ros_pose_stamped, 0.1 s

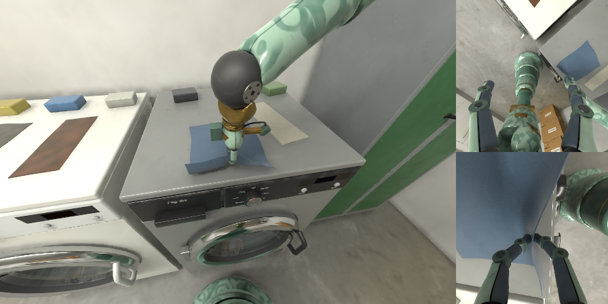R 207 -267 46, 12 -12 -98, -69 71 -17, 0, tips 0 -6 98, 0 5 99. L 357 -36 407, 0 0 -100, 0 -100 0, 83, tips 0 50 96, 0 -49 97. Head -55 43. Camera 78 -70 283, 41 -60 -68, -82 -57 0
right_pose: {position: {x: 0.2066, y: -0.2675, z: 0.0461}, orientation: {x: -0.375, y: 0.923, z: -0.081, w: 0.034}}
right_gripper: {position: 0.0000}
right_thumb: {thumb_x: 0.0000, thumb_y: -0.0056, thumb_z: 0.0980}
right_index: {index_x: 0.0000, index_y: 0.0049, index_z: 0.0989}
left_pose: {position: {x: 0.3565, y: -0.0364, z: 0.4071}, orientation: {x: -1.000, y: 0.000, z: 0.001, w: 0.001}}
left_gripper: {position: 0.0832}
left_thumb: {thumb_x: 0.0000, thumb_y: 0.0497, thumb_z: 0.0964}
left_index: {index_x: 0.0000, index_y: -0.0493, index_z: 0.0967}
head: {pan: -0.967, tilt: 0.749}

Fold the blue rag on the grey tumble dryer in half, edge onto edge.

right_pose: {position: {x: 0.2230, y: -0.2842, z: 0.0554}, orientation: {x: -0.377, y: 0.926, z: -0.006, w: 0.004}}
right_thumb: {thumb_x: 0.0000, thumb_y: 0.0024, thumb_z: 0.0945}
right_index: {index_x: 0.0000, index_y: -0.0055, index_z: 0.0934}
left_pose: {position: {x: 0.3567, y: -0.0364, z: 0.4071}, orientation: {x: -1.000, y: 0.000, z: 0.000, w: 0.000}}
